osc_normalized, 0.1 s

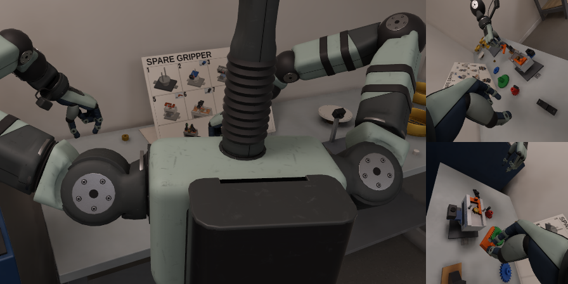R 425 -40 969, -6 -2 -100, 49 87 -5, 0, tips 13 32 104, 13 48 105, 6 38 53, -9 35 47. L 427 279 1021, 1 -1 -100, -42 91 -1, 17, tips 12 -18 105, 13 -60 105, 6 -36 62, -8 -33 56. Base. Camera -471 136 1520, 85 -15 -51, -14 -99 6

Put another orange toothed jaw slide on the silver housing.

[-0.015, 0.053, 0.012, 0.010, 0.002, 0.116, 0.99, 0.000, 0.000, 0.000, 0.000, 0.000, 0.000, 0.000, 0.000, 0.000, 0.000, 0.000, 0.000, 0.000, 0.000, 0.000, 0.000, 0.000, 0.000, 0.57, 0.000, 0.000, 0.000, 0.000, 0.000, 0.000, 0.000, 0.000, 0.000, 0.000, 0.000, 0.000, 0.000, 0.000, 0.000]
